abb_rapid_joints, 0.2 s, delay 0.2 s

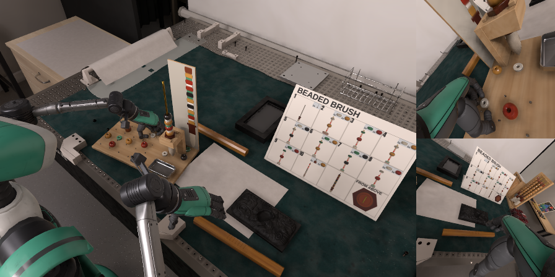R joints 96 92 -43 141 -95 102 -114, 381 -311 1033, 0 0 -100, 92 -38 0, 96, tips 15 -12 123, 21 106 124, 4 106 125, -13 107 122, -28 104 102. L joints 84 50 -73 96 69 -56 13, 618 155 812, 1 0 -100, -85 53 -1, 18, tips 17 -24 106, 17 -70 107, 6 -44 74, -10 -40 66, -21 -39 60. Torso joints 155. Base. Camera 116 -598 1706, 52 47 -72, 66 -75 -1
T_ROB_R: MoveAbsJ [96.4,91.9,-43.1,140.6,-94.8,101.9,-113.6], vmax, fine, tool0;
T_ROB_R: g_MoveTo 96.0;
T_ROB_R: Set_thumb [14.9,-12.0,123.1];
T_ROB_R: Set_index [21.1,105.6,124.2];
T_ROB_R: Set_middle [3.9,106.2,125.3];
T_ROB_R: Set_ring [-12.5,106.7,121.6];
T_ROB_R: Set_little [-28.2,104.4,102.2];
T_ROB_L: MoveAbsJ [83.7,50.2,-72.7,95.6,69.2,-56.0,13.4], vmax, fine, tool0;
T_ROB_L: g_MoveTo 17.9;
T_ROB_L: Set_thumb [16.9,-23.8,105.9];
T_ROB_L: Set_index [17.1,-69.8,106.8];
T_ROB_L: Set_middle [6.2,-43.6,74.3];
T_ROB_L: Set_ring [-10.0,-40.0,66.1];
T_ROB_L: Set_little [-21.0,-38.9,60.0];
Set_torso [155.1];
Set_base [0.0,0.0,0.0];

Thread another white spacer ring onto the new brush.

T_ROB_R: MoveAbsJ [96.4,91.7,-43.1,140.4,-94.8,102.0,-113.6], vmax, fine, tool0;
T_ROB_L: MoveAbsJ [83.5,49.9,-72.9,95.2,69.2,-56.0,13.1], vmax, fine, tool0;
T_ROB_L: g_MoveTo 10.8;
T_ROB_L: Set_thumb [16.9,-27.9,106.7];
T_ROB_L: Set_index [18.1,-64.4,108.1];
T_ROB_L: Set_middle [6.2,-43.6,73.6];
T_ROB_L: Set_ring [-10.0,-40.0,65.3];
T_ROB_L: Set_little [-20.8,-38.9,60.1];
Set_base [0.0,0.1,0.0];
